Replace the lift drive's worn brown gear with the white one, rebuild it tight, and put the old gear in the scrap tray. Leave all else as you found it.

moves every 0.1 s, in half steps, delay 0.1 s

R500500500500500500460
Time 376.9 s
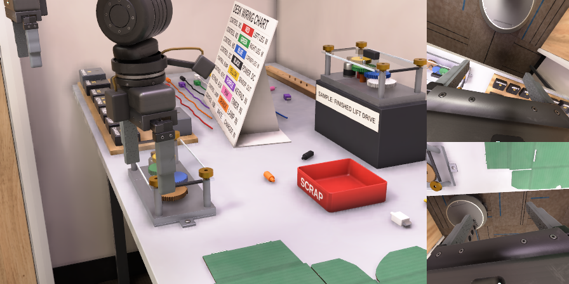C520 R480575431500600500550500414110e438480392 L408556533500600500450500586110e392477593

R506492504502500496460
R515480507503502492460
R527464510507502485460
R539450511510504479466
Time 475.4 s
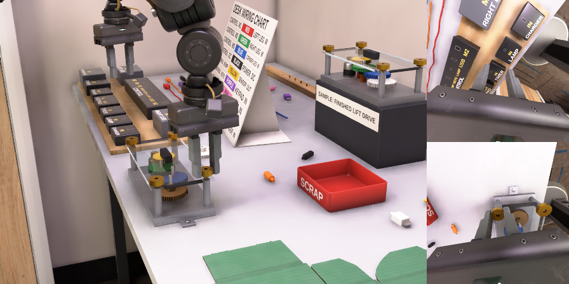C520 R497597481500600501419500441024e470485442 L441581601500600500421500439035e409491650

R500498500500434500500
R500498500500466500500
hold
hold
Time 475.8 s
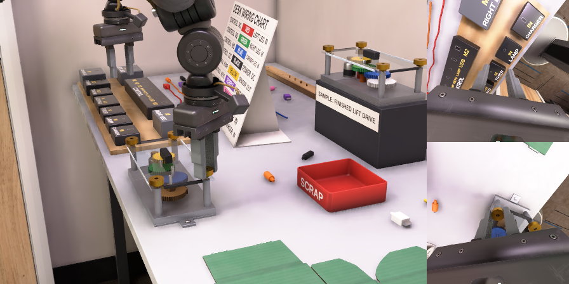C520 R497597481500600501446500416024e470485442 L441581601500600500421500439035e409491650

R500500500
R500498500
Re501506492
R500496500
R500500500
hold
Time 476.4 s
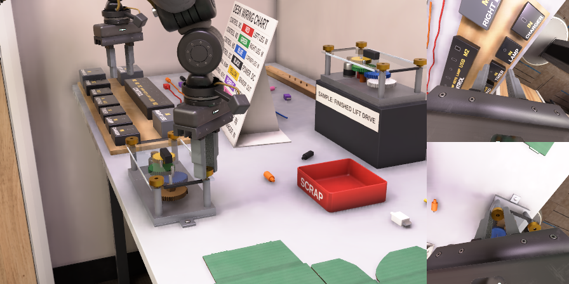C520 R497597481499600501446500416024e470486441 L441581601500600500421500439035e409491650

hold
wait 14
R500500500500500500515
hold
hold
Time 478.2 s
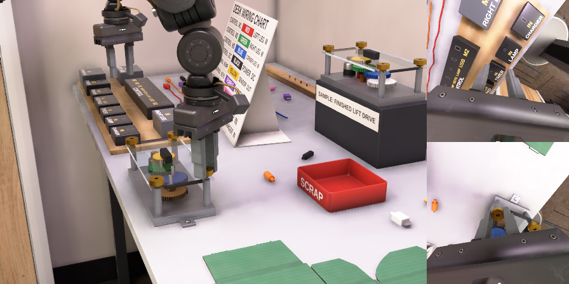C520 R497597481499600501446500416024e470486441 L441581601500600500421500439035e409491650

hold
hold
hold
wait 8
R500500500500522500496e505518482
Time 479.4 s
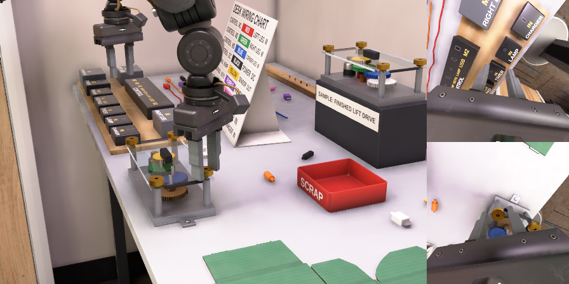C520 R497597481499600501446500416039e470486441 L441581601500600500421500439035e409491650

R500500500500546500500e506526473
R500500498500576500500e504524480
R500500500500596500496e503514488
R498500500500608502500e503514490
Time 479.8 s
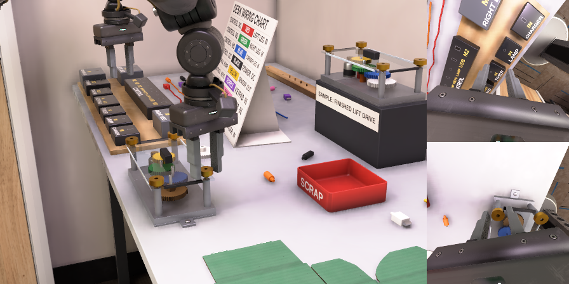C520 R497597481500600501418500443032e471490437 L441581601500600500421500439035e409491650

R498500500500612502500e503514490
R500498500500610500500e503514492
R500498498498610500500e503512492
R500500498500610500500e503512492
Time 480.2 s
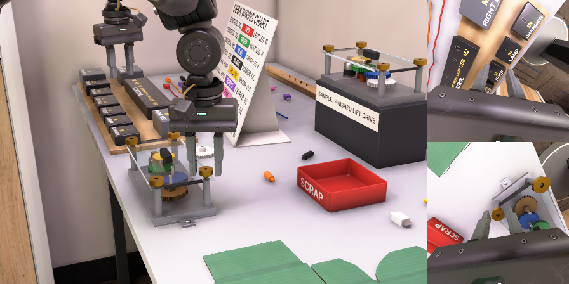C520 R497597481500600501402500517032e471493435 L441581601500600500421500439035e409491650

R498500500500610500500e501512492
R498500500500612500500e501512492
R498500500500610502500e502506498
R500498500500610502500e502502500
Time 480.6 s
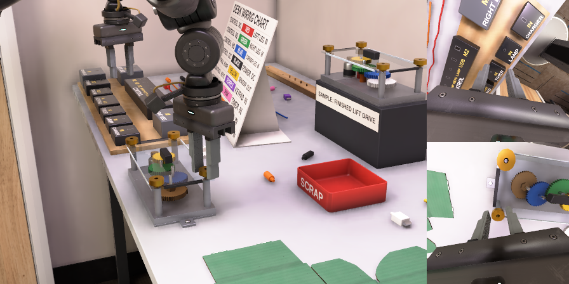C520 R497597481500600501443499582032e472495433 L441581601500600500421500439035e409491650

R500500500498610502500e502506498
R500500500498610500500e502512494
R500500500500610500500
R502498500500612500500
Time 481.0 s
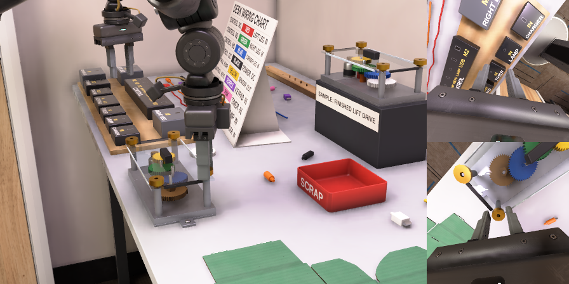C520 R497597481500600500518500598032e472497433 L441581601500600500421500439035e409491650

R500498500500610500500
R500500502498612502500e504514496
R500502500500612502500e506516494
R500502500500612500500e504514494
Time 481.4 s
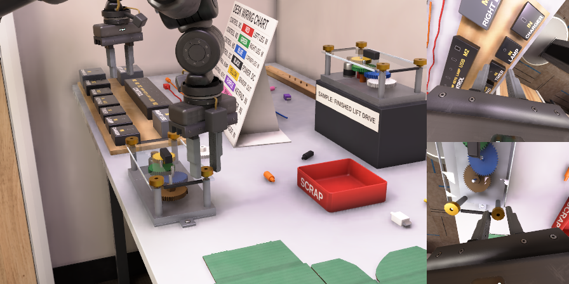C520 R497597481499600500583500556032e473499432 L441581601500600500421500439035e409491650

R500500500500610500500e502510496
R498500500498610502500
R500498502500610502500
R500498502500610500500
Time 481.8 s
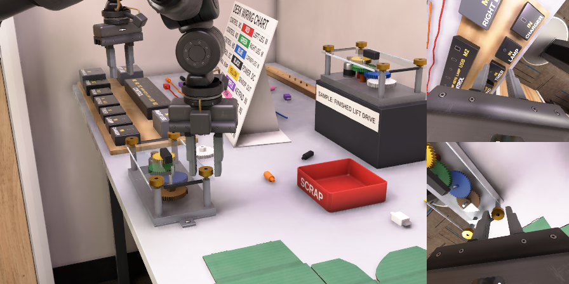C520 R497597481499600501596501471032e473501430 L441581601500600500421500439035e409491650

R500500498500606500500e498490504
R500500498500590500500e498486506
R500498500500564500500e498494504
R500498500500536500500
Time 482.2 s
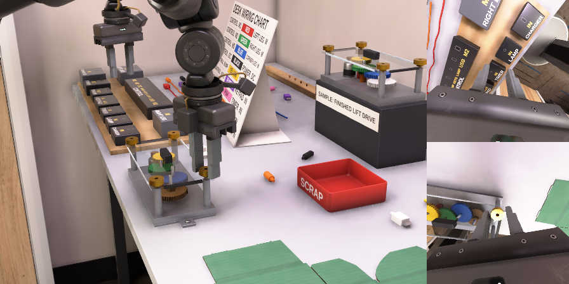C520 R497597481500600501560501420032e473500431 L441581601500600500421500439035e409491650

hold
hold
R498500500500500502496
hold
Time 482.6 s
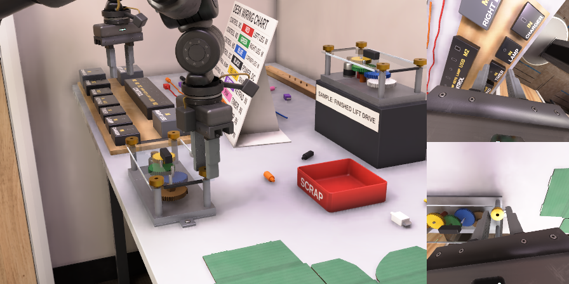C520 R497596481500600501555501416032e473500431 L441581601500600500421500439035e409491650

R500500500
R500500500500500500496
hold
R500500500500500500496
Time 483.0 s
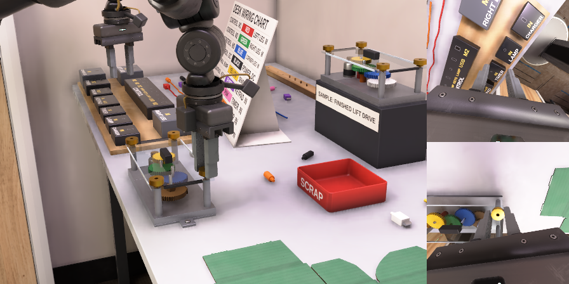C520 R497596481499600501555501416025e473500431 L441581601500600500421500439035e409491650

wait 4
R500500500500476498500
R500498498500450498500
R500498498500422500500
R500498500500402500500e500490506
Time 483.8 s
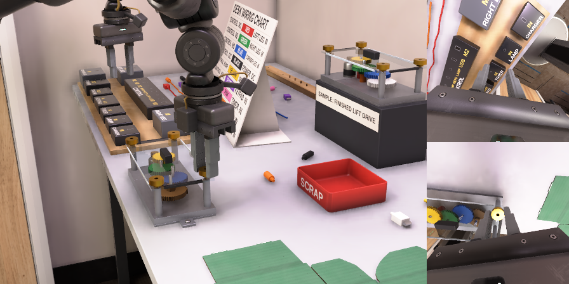C520 R497596481500600501568501427025e473499431 L441581601500600500421500439035e409491650

R500498500500390498500e500492506
R500498500500388498500
R500498500500388498500
R500498500500386498500
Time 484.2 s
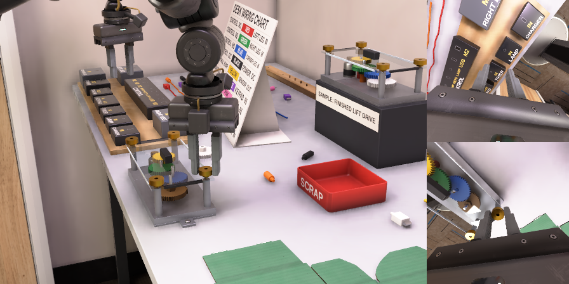C520 R497596481499600501600501491025e472497432 L441581601500600500421500439035e409491650

R500498500500386498500
R500498500500388500500e496490506
R500498500500388500500e496492504
R498498500502386498500e496490504
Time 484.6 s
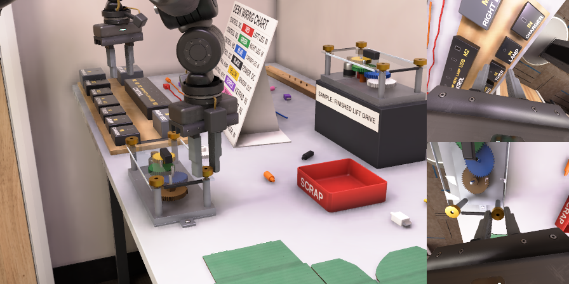C520 R497596481499600500568500573025e472494435 L441581601500600500421500439035e409491650

R498498500502386498500e496486506
R498498500500388500500e497486508
R498498498500388500500
R498498500500386500500
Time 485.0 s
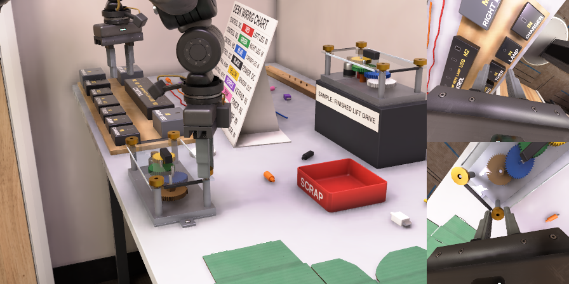C520 R497596481500600500495500600025e471491436 L441581601500600500421500439035e409491650

R498498500500386500500e498490506
R498498500502388500500e502504494
R498498500502388500500e500504494
R500498500502386500500e498496502
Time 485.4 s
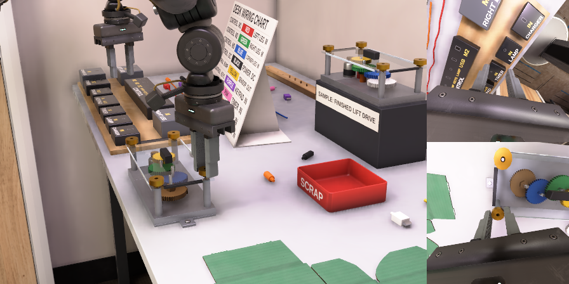C520 R497596481500600500431499573025e471490437 L441581601500600500421500439035e409491650

R500498500500386500500e500500500
R500498500500386498500e502504494
R500498500502388498500e498498498
R500498500502388500500e496490504
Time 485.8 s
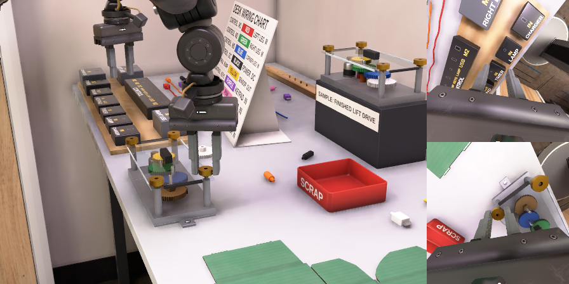C520 R497596481500600500400500500025e471491437 L441581601500600500421500439035e409491650

R500498500500388500500e500502498
R500498498500390498500e502506494
R500498498500410498500e500500498
R498498498500434500500
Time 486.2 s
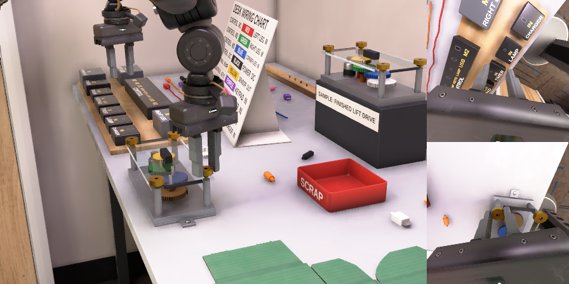C520 R497596481499600501430500429025e471491437 L441581601500600500421500439035e409491650

R498498498500464500500
R498498498500486500500
hold
hold
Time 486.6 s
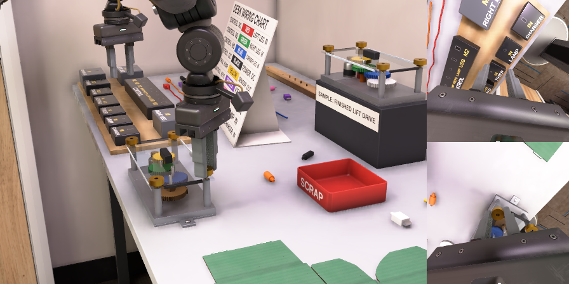C520 R497596481500600501455501411025e471490437 L441581601500600500421500439035e409491650

hold
R500498498500500500515
R500498498500500500507
hold
R498500500
hold
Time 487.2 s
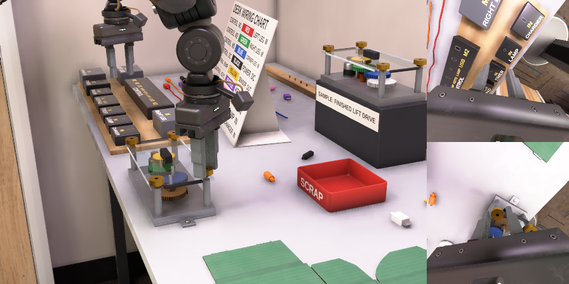C520 R497596481500600501456501410032e471490437 L441581601500600500421500439035e409491650

R500500500498500500500
R502500500498512498500
R500500500498534498500
R500500500500562500500
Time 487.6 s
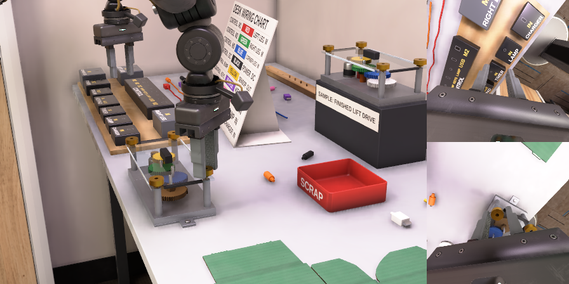C520 R497596481500600500450500413032e471490438 L441581601500600500421500439035e409491650

R500500500500590500500
R500500500500606500500e503516486
R498500500500612500500
R500500500500614500500
